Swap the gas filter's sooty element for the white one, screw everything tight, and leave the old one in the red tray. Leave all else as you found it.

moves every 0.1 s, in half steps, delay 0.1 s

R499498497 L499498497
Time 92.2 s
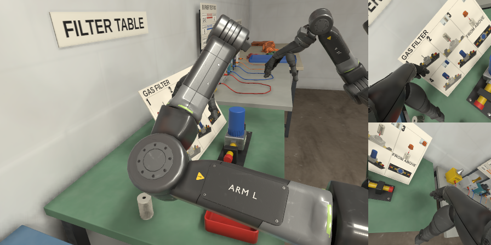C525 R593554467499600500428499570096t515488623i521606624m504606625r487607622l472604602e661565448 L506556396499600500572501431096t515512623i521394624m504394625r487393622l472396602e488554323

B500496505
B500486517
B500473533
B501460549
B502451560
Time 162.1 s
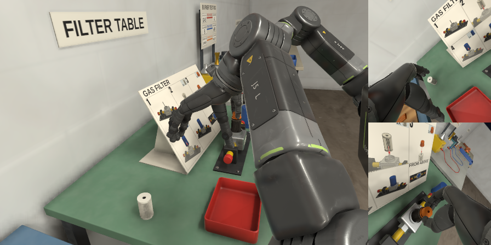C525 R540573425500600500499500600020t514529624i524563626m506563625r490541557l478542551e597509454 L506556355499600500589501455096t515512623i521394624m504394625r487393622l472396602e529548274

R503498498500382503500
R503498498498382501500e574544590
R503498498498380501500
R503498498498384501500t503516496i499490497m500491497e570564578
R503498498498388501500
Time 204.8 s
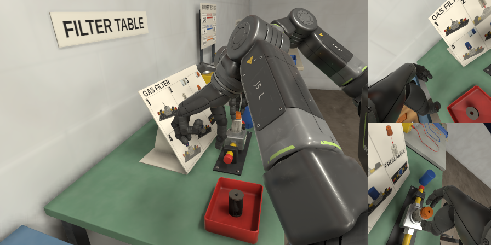C525 R539574426500600500534500594039t515520624i524574625m506574625r490540566l479539559e593510449 L505556353499600500589501455060t515490624i524416625m507416625r490460566l479461560e532544271

R503498500501386502500
R503498500501386502500
R504498502500386500500e565514577
R502498503500384500500
R503498500500384500500
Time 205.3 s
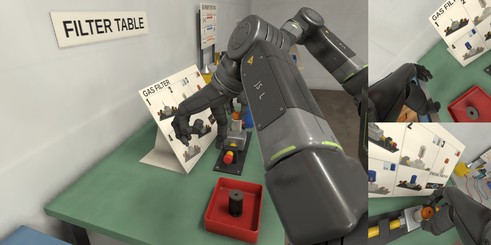C525 R541573425499600500447499585039t515520624i524574625m506574625r490540566l479539559e604510461 L505556354499600500589501455060t515490624i524416625m507416625r490460566l479461560e532544271

R503498500498386501500e570558585
R503498500497388500500
R502498503498392501500
R502500503500396500500e543564550
R501500502498400501500
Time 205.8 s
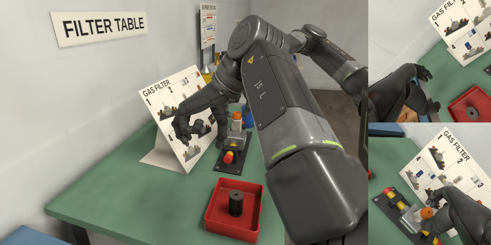C525 R543573426499600500400499503039t515520624i524574625m506574625r490540566l479539559e621524481 L505556354499600500589501455060t515490624i524416625m507416625r490460566l479461560e532544270

R500498500497406500500e499574530
R501498502497436500500
hold
hold
hold
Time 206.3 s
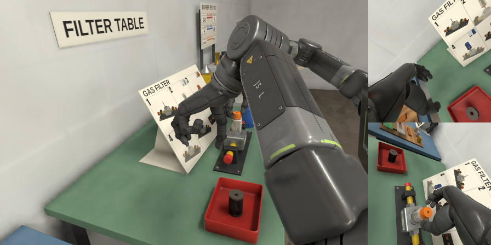C525 R543573428500600499413499450039t515520624i524574625m506574625r490540566l479539559e623537488 L505556354499600500589501455060t515490624i524416625m507416625r490460566l479461560e532544270

hold
hold
R502500499
R502500499
hold
hold
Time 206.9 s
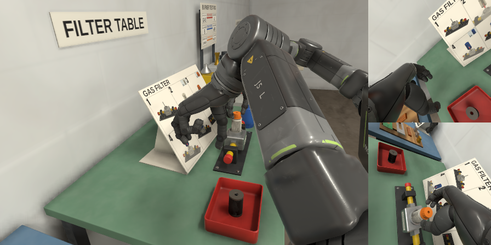C525 R543573428500600499413499450039t515520624i524574625m506574625r490540566l479539559e623537488 L505556354499600500589501455060t515490624i524416625m507416625r490460566l479461560e532544270

R503498500t500502500i500497500m500498500
R504498499t500505500i500495500m500495500
R504498499500502500500i500495500m500495500
Rt500505500i500495500m500495500
R503500500500502500500t500504500i500495500m500495500
R501500502500504500500t500504500i500495500m500495500
R500498500500506500500t500504500i500494500m500495500
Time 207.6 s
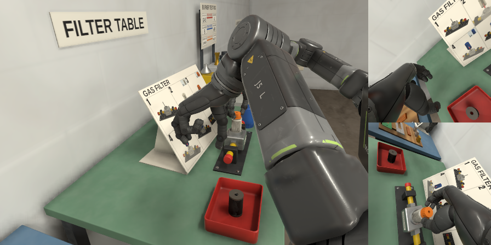C525 R543574428500600499413499451026t515526624i524567626m506567625r490540566l479539559e623537488 L505556354499600500589501455060t515490624i524416625m507416625r490460566l479461560e532544270

R502498499500510500500t500504500i500494500m500499500
R502498499500522500500t500504499i499498499m500498499
R503498500500538500500t501511497i499496498m500495498r500500498l500500498
R503498500502564499500t502515495i499494497m499493497r500500497l501500497
R502498499503586500500t502511497i499494498m499494498
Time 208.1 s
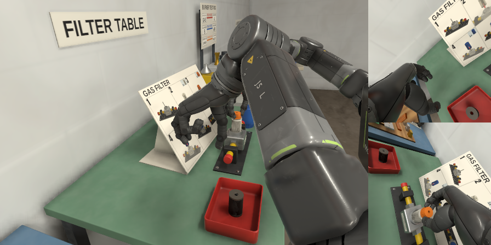C525 R543574428500600498406500466021t514528624i524563625m507564625r490540566l479539559e623535487 L505556354499600500589501455060t515490624i524416625m507416625r490460566l479461560e532544270

R503498498501602502500r500500497l501501497
R502498499500612500500t502511497m500493497r500500497
R502498499500618500500t502513496i498493498l500500498e431434431
R502498499500618500500t503515496i498492498m500492497r500500497l500500498
R502498499500618500500l500500498e424448414
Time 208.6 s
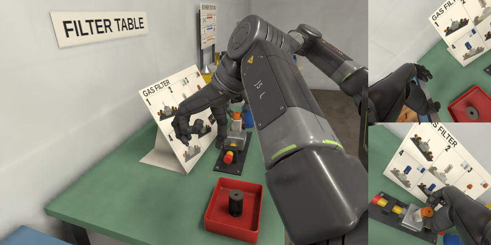C525 R542574426499600499414500551020t514529624i524563625m506564625r491540561l479540555e613522477 L505556354499600500589501455060t515490624i524416625m507416625r490460566l479461560e532544270

R504498499500618500500r499500497l500501498e431450407
R504498499502618499500r499501498l500501498e444442395
R503498500500620497500e451456400
R500498500499618498500
R501498502498616501500r500501499l500501499e452508446
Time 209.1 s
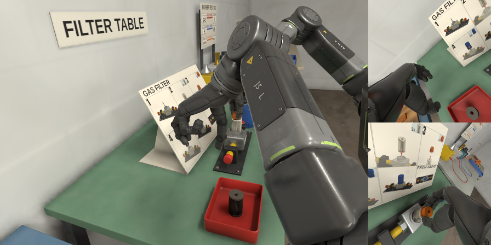C525 R540574425499600501500499600020t515529624i523563625m506564625r490541557l479541552e598508453 L505556353499600500589501455060t515490624i524416625m507416625r490460566l479461560e532544271

R503498500500618500500
R503498500500616500500
R503498500500616500500r500501499
R503500500500618503500
R503500500498616501500
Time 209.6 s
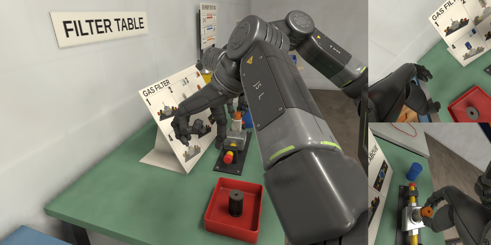C525 R538574427501600501586499551019t515529624i523563625m506564625r490542556l478542551e588513445 L505556354499600500589501455060t515490624i524416625m507416625r490460566l479461560e532544271

R501500502498616501500e502528540
R501500502500616500500
R503500500500618500500
R503498500501616502500e549508568
R503498500500618503500e565510581
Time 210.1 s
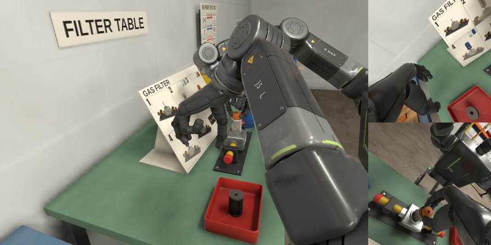C525 R539574429502600501589499454019t515529624i523563626m506564625r490542556l478542551e590517454 L505556354499600500589501455060t515490624i524416625m507416625r490460566l479461560e532544270

R503498500498616501500e575512581
R503498500498618501500e587510578
R503498500500618500500e591500562
R503498500500620500500e597496553
R503498500501618502500e592488535
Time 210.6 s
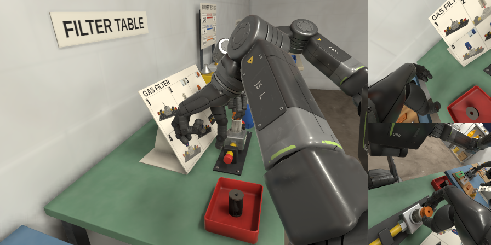C525 R542574430501600500506500400019t515529624i523563625m506564625r490542556l478542551e609519473 L505556354499600500589501455060t515490624i524416625m507416625r490460566l479461560e532544270

R503498500501616502500
R500498500500584503500
R500498500498538501500
R500498500500510500500
hold
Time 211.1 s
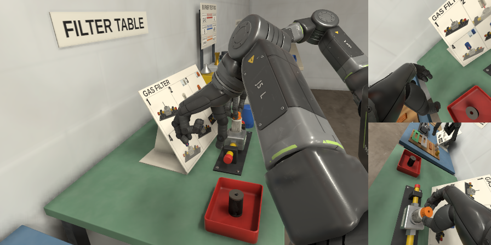C525 R543574429500600498433499426019t515529624i523563625m506564625r490542556l478542551e626512475 L505556354499600500589501455060t515490624i524416625m507416625r490460566l479461560e532545271

hold
Rt500510497i499495498m500495498
R500498500501496502500t500502500i500499500m500499500e495508506
R500498500501492502500t500499500i500501500m500501500e494516512
R501498502500486500500t500499500i500502500m500502500e489524515
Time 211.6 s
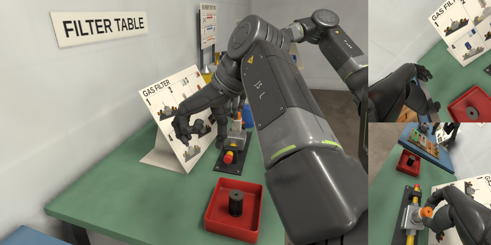C525 R543574429500600499434499425021t515527624i524564626m506563625r490542556l478542551e626513476 L505556354499600500589501455060t515490624i524416625m507416625r490460566l479461560e532544270

R503500500502468499500t500499500i500502500m500503500
R502500499502446499500t500498500i500503500m500503500
R502498499500418500500t500493500i500507500m500507500r500499502l500499501
R503498500500398500500t500493500i500508500m500508500r500497503l501497503
R503498500500386500500t500495500r500499506l500499504
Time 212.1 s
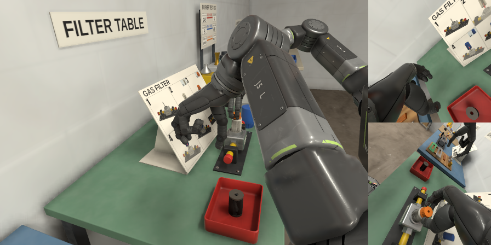C525 R542574430501600500465500406028t515525624i524568626m506568625r490542556l478542551e618521479 L505556354499600500589501455060t515490624i524416625m507416625r490460566l479461560e532544270

R502498499500384500500r500499504l500499503
R503498498499384498500r500500503l500499506e405514443
R503498498500384497500r500500502
R503498498502384499500r500500502
R503498498503384500500r500500502e434498432
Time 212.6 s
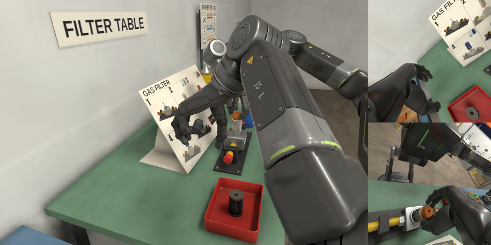C525 R540574430501600500568499427040t515519624i524574626m506574625r490540563l478539559e592529465 L505556354499600500589501455060t515490624i524416625m507416625r490460566l479461560e532544270

R503498498503388500500r500500502e457454415
R503496498503392500500r500500502e477422403
R504494499503390500500r500500502e489424409
R504496502502388499500e500448438
R503498505502386499500
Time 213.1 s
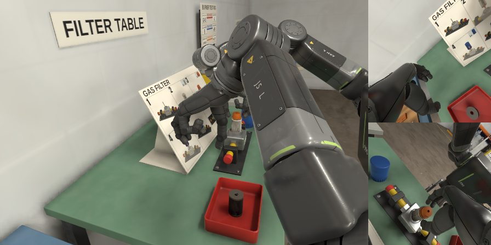C525 R539574428500600500600500506040t515519624i524574626m506574625r490540565l478539559e587517449 L505556353499600500589501455060t515490624i524416625m507416625r490460566l479461560e532544270

R503498505502384499500
R502498503501384502500e526478509
R503498500501384502500
R503498500500384500500
R502496499500386500500e547486545
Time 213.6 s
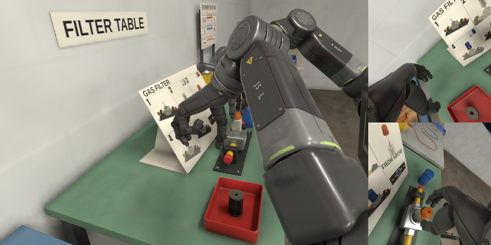C525 R539574426499600501548499588040t515519624i524574626m506574625r490540566l478539559e592511448 L505556354499600500589501455060t515490624i524416625m507416625r490460566l479461560e532545271

R500498500500386500500
R502496499500384500500
R503500500500384500500e566520578
R504500502498386501500
R504500502498386501500
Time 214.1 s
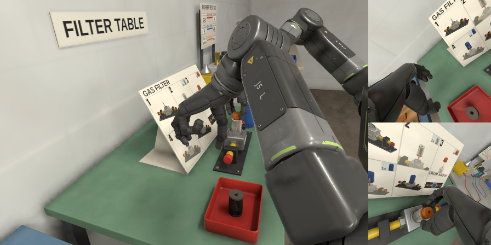C525 R541574425499600500442499581040t515519624i524574626m506574625r490540566l478539559e609513467 L505556354499600500589501455060t515490624i524416625m507416625r490460566l479461560e532545271

R503498500500386500500e572558584
R503498500500390500500
R503498500497392500500
R501498502497398500500
R501498502498400501500
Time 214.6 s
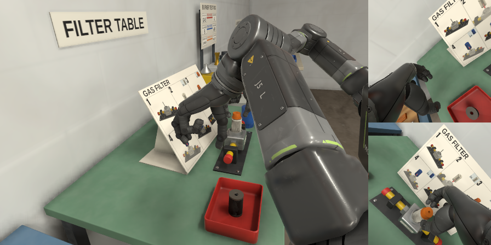C525 R543574426500600500400500496040t515519624i524574626m506574625r490540566l478539559e623529484 L505556354499600500589501455060t515490624i524416625m507416625r490460566l479461560e532544270

R500498500498414501500e499566526
R501498502497450500500
hold
R503498498500498500500
R503498498
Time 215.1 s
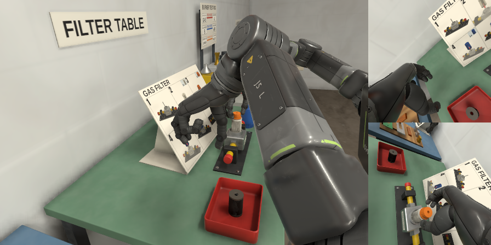C525 R543574428500600499413499450040t515519624i524574626m506574625r490540566l478539559e623537488 L505556354499600500589501455060t515490624i524416625m507416625r490460566l479461560e532544270

Rt500501500i500498500m500499500
Rt500505500i500494500m500495500
R503500500
R503500500500502500500t500505500i500494500m500495500
Rt500504500i500494500m500495500
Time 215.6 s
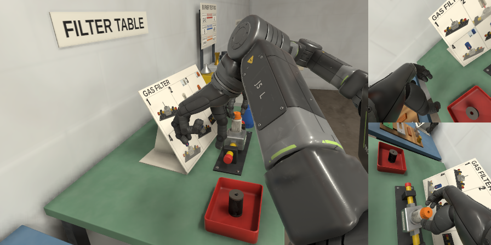C525 R543574428500600499413499450031t515524624i524569626m506570625r490540566l478539559e623537488 L505556354499600500589501455060t515490624i524416625m507416625r490460566l479461560e532544270

R503498500500502500500t500504500i500494500m500495500
R502498499500504500500t499504500i500494500m500495500
R502498499500506500500t499505500i500499500m500495500
R503498500500508500500t499500500m500494500
R503498500500518500500t501506499i499495499m500498499
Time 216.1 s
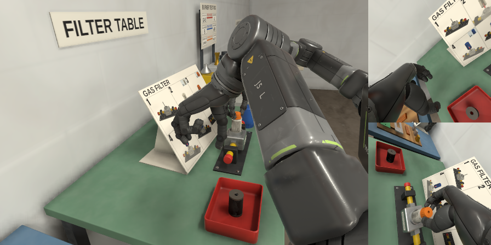C525 R543574428500600499411499454022t515527625i524564626m506564626r490540566l478539559e623537488 L505556354499600500589501455060t515490624i524416625m507416625r490460566l479461560e532544270

R503498500500532500500t501512497i499491498m500495497r500500497l501501498
R504498499500556500500t502514496i499491497l501501497
R504498499500580500500m500494497r500500497
R503498500500600500500m500492496r500500497l501500498
R503498500500610500500t503514496i498491497m500491496r500500497l501500498
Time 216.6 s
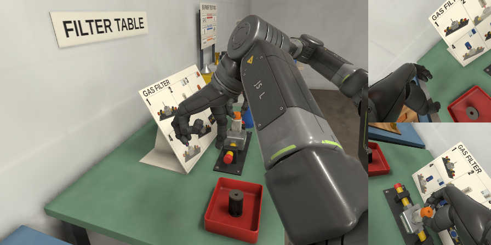C525 R543574427500600499401499489020t514529624i524563626m506565626r490540563l479540557e622532485 L505556354499600500589501455060t515490624i524416625m507416625r490460566l479461560e532544270

R503498500502616499500t503515495i498490497m499490496r500500497l500500498e433432434
R503498500502618499500t503516495m499490496r500500497l500500498
R503496500502618499500l500500498
R503498500500620500500r500501497l500501498e427452412
R503498500500616500500e446436396
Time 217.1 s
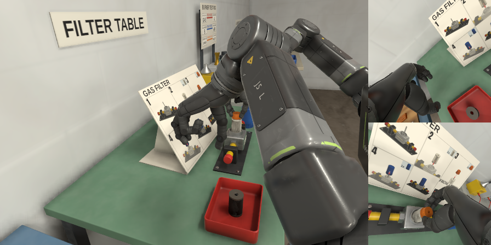C525 R542574425499600500437500578020t515529624i524562626m506564625r490540559l479540554e606518470 L505556353499600500589501455060t515490624i524416625m507416625r490460566l479461560e532545271

R503496500500618500500e453444396
R503496500500616500500r499501499l500501499
R503498500500616500500e449506443
R503498500500616500500
R502498499500618500500t503517495i498490497m500493497r500501499l500501499
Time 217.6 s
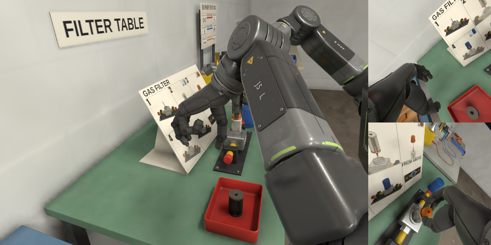C525 R539574426499600501534500594019t515529624i524562626m506562625r490541557l478541552e593509449 L505556353499600500589501455060t515490624i524416625m507416625r490460566l479461560e532544270

R502498499500616500500
R502498499500616500500
R503498498500618500500
R504498499498618501500
R504498499498616501500e515518546
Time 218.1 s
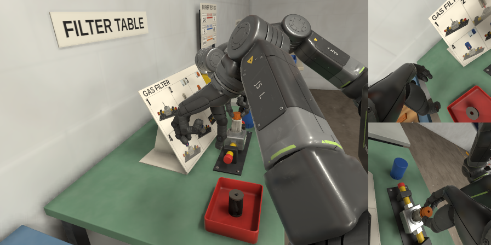C525 R539574428501600501598499519019t515529624i525563626m506563625r490542556l478542551e586515446 L505556354499600500589501455060t515490624i524416625m507416625r490460566l479461560e532544270

R503500500500616500500
R503500500500616500500e544510565
R504498499500618500500e560510577
R506498501498618501500e573514585
R504498502498616501500e584512580
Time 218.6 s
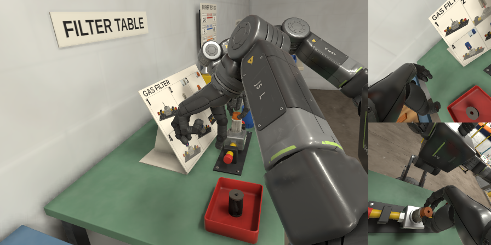C525 R540574430502600501559499419019t515528624i525562626m506562624r490542556l478542551e599518465 L505556354499600500589501455060t515490624i524416625m507416625r490460566l479461560e532544270

R504498502501616502500e592502567
R503498500501616502500e594498556
R503498500501618502500e592494543
R503498500500618503500
R503498500500596503500
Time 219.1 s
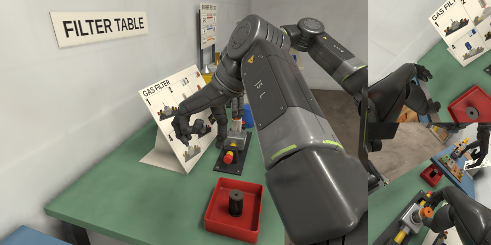C525 R542574429501600500471500404018t515529624i525562626m506562624r490542556l478542551e617518476 L505556354499600500589501455060t515490624i524416625m507416625r490460566l479461560e532544270

R503498500500552503500
R503498500
Rt505517495m500494498r500501500
R503498500503500500500t505515496i498491497m500495498
hold
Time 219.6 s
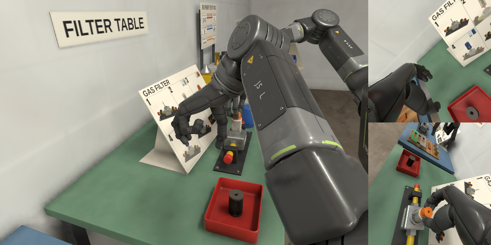C525 R543574429500600498433499426019t515529624i525562626m506562625r490542556l478542551e626512475 L505556354499600500589501455060t515490624i524416625m507416625r490460566l479461560e532544270

hold
R503498500500498500500t503512497i498492498m500496499
R502498499t501504499i499497499m500498499e494514509
R502498499500494500500t500499500i500501500m500501500e492520513
R504498499500486500500t500499500i500501500e488524514
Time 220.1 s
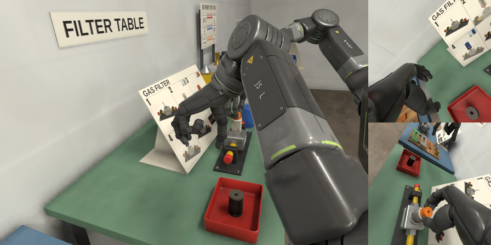C525 R543574429500600499433499425019t515528624i524562626m506563625r490543556l478542551e626513476 L505556354499600500589501455060t515490624i524416625m507416625r490460566l479461560e532544270

R504498499500466500500t500499500i500502500m500502500
R503498500500446500500t500498500i500502500m500503500
R503500500502418499500t500495500i500506500m500505500r500499501l500500501
R501500502500398500500t500492500i500510500m500509500r500497503l501498503
R500500500500386500500t500495500i499508499m500507500r500498506l501498506
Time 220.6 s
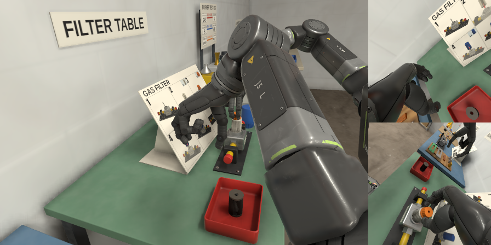C525 R543574430501600500465500406027t515525624i525566626m506567625r490543556l478542551e618521479 L505556354499600500589501455060t515490624i524416625m507416625r490460566l479461560e532544270

R499498498500384500500r500500505l500499503
R502498496500384500500r500500503l501498503e405512443
R503498498502384499500r500500502l501498503
R503496498502384499500r500500502
R502498499502384499500r500500502l500500502e430500430
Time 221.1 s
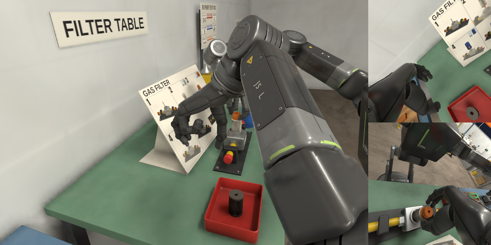C525 R540574430500600500560500420039t515520624i524574625m506574625r490541562l479539557e596528469 L505556354499600500589501455060t515490624i524416625m507416625r490460566l479461560e532544270

R502498499502386499500r500500502e452460416
R502498499503392500500r500500502l500501501e477422403
R503496498503390500500e491420405
R503496500503388500500e501446436
R502498503503384500500
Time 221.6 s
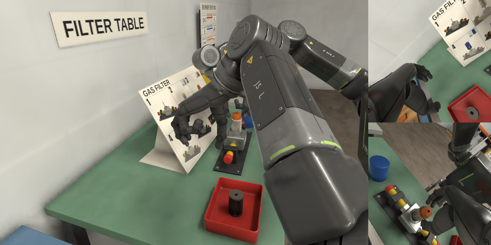C525 R539574428500600500600500505039t515520624i524574625m506574625r490541566l479539559e586517449 L505556353499600500589501455060t515490624i524416625m507416625r490460566l479461560e532544270

R502496506501384502500
R502498503500384500500e525476507
R503498500500384500500
R503496498500386500500
R503496500501386502500
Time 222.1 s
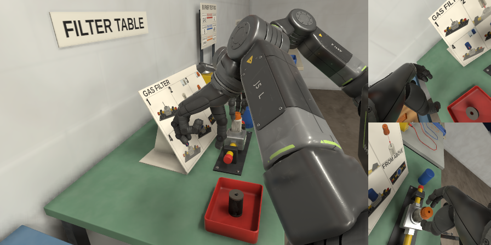C525 R539574426500600501547500588039t515520624i524574625m506574625r490541566l479539559e591510448 L505556354499600500589501455060t515490624i524416625m507416625r490460566l479461560e532544271

R504498502501384502500e555494556
R504498502500384500500
R503496500500384500500
R503498500500386500500e569534583
R503500500500386500500
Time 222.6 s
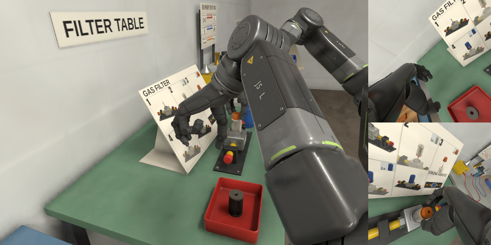C525 R541574425499600500450499587039t515520624i524574625m506574625r490541566l479539559e605511463 L505556354499600500589501455060t515490624i524416625m507416625r490460566l479461560e532544270

R503500500498386501500
R503498500497388500500e565566574
R503498500499392498500
R503498500498396501500
R501500502498400501500
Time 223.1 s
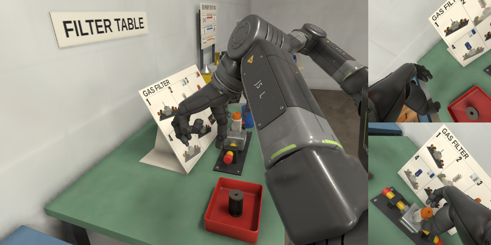C525 R543574426500600500400500506039t515520624i524574625m506574625r490541566l479539559e621525482 L505556354499600500589501455060t515490624i524416625m507416625r490460566l479461560e532544270

R500498503497416500500e498574528
R498498501497450500500
hold
R503496498
R503496498500500500500
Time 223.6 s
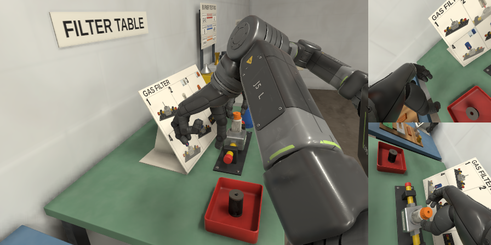C525 R543574428500600499413499450039t515520624i524574625m506574625r490541566l479539559e622538488 L505556354499600500589501455060t515490624i524416625m507416625r490460566l479461560e532544271

hold
hold
R503500500t500501500
Rt500505500i500496500m500496500
R503498500500502500500
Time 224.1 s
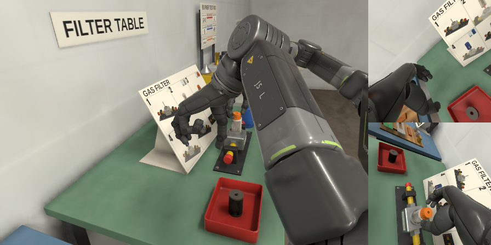C525 R543574428500600499413499450039t515520624i524574625m506574625r490541566l479539559e622538488 L505556354499600500589501455060t515490624i524416625m507416625r490460566l479461560e532544271

R503498500t500504500m500496500
R503498500500504500500t500504500i500496500m501496500
R503498500500504500500m501496500
R502498499500506500500t500504500i500496500m500496500
R503498498500510500500t500504500i500496500m500496500
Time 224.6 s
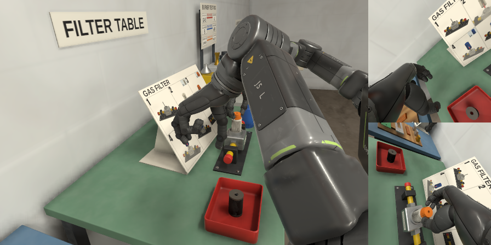C525 R543574428500600499412499452027t515526624i524568625m507568625r490541566l479539559e623538488 L505556354499600500589501455060t515490624i524416625m507416625r490460566l479461560e532544271

R502500499500522500500t500499500m500496500
R502500499500538500500i500496500m500501500
R502500499500564500500i500496500m500501500
R503500500502586499500i500499500
R503498500502602499500t500506499i499499500m500496499e463440462
